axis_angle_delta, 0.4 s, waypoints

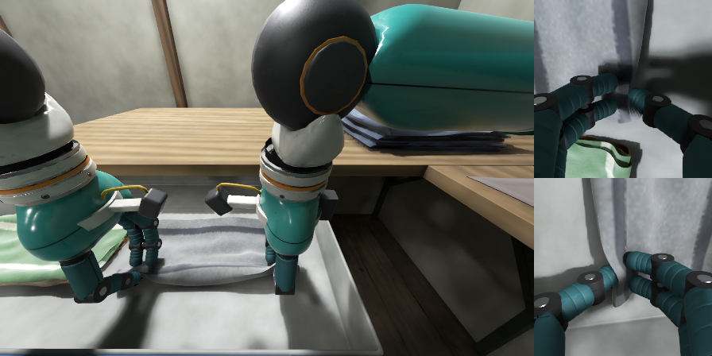R 350 -18 750, 12 4 -99, 99 0 12, 6, tips 0 -12 144, 12 11 145, -12 12 146. L 343 179 752, 12 -4 -99, -99 0 -12, 8, tips 0 13 144, 12 -12 145, -12 -12 146. Base. Head 0 30. Camera 192 0 980, 87 0 -50, 0 -100 0

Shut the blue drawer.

right position: -0.5 -0.1 2.0; rotation: 0.04 0.96 0.26 1.2; gripper: 3.7; thumb: 0.0 -1.7 0.1; index: 0.0 1.6 0.1; middle: 0.0 1.6 0.1
left position: -0.5 0.2 2.0; rotation: 0.03 1.00 0.04 1.1; gripper: 3.9; thumb: 0.0 1.7 0.1; index: 0.0 -1.6 0.1; middle: 0.0 -1.6 0.1
base: 0.0 0.0 0.0
head: 0.0 0.1
